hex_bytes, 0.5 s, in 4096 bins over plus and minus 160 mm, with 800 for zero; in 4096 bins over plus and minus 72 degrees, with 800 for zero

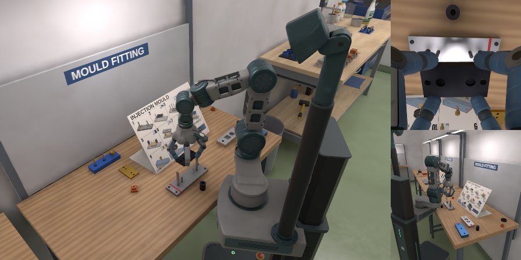R -43 819 935, 0 100 -1, -100 0 -9, 69, tips 0 -44 156, 44 0 156, 0 44 157, -44 0 157. Base. Camera 1819, 0 59 81, 100 1 0

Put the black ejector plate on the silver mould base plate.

7EC7F0B9A80380A819AA7800800800800800800800800800800800800800800800
